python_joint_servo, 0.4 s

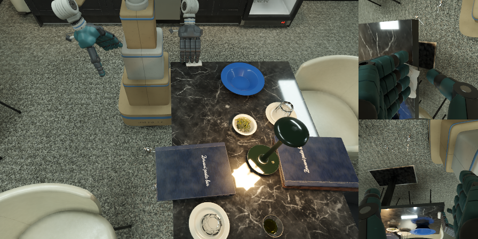R joints -7 -4 105 18 -95 -172, 349 -134 881, 5 37 -93, -99 15 0, 156, tips 0 -96 181, 43 93 184, 14 93 184, -14 93 184, -43 93 184. L joints -40 0 94 25 -23 -29, 212 288 751, 58 0 -82, -82 -1 -58, 35, tips 0 31 180, 43 -30 183, 14 -30 183, -14 -30 183, -43 -30 183. Torso joints 725. Camera 1158 179 1630, -51 4 -86, 3 100 2
right.servo_j([-0.128, -0.077, 1.832, 0.308, -1.666, -3.006])
right.gripper.move(0.156)
right.move_thumb(0.000, -0.096, 0.181)
right.move_index(0.043, 0.093, 0.184)
right.move_middle(0.014, 0.093, 0.184)
right.move_ring(-0.014, 0.093, 0.184)
right.move_little(-0.043, 0.093, 0.184)
left.servo_j([-0.701, 0.007, 1.645, 0.439, -0.402, -0.515])
left.gripper.move(0.035)
left.move_thumb(0.000, 0.031, 0.180)
left.move_index(0.043, -0.030, 0.183)
left.move_middle(0.014, -0.030, 0.183)
left.move_ring(-0.014, -0.030, 0.183)
left.move_little(-0.043, -0.030, 0.183)
torso.move(0.725)

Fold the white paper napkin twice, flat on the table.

left.servo_j([-0.708, 0.010, 1.547, 0.995, -0.218, -1.065])
left.gripper.move(0.025)
left.move_thumb(0.000, 0.027, 0.180)
left.move_index(0.043, -0.024, 0.183)
left.move_middle(0.014, -0.024, 0.183)
left.move_ring(-0.014, -0.024, 0.183)
left.move_little(-0.043, -0.024, 0.183)
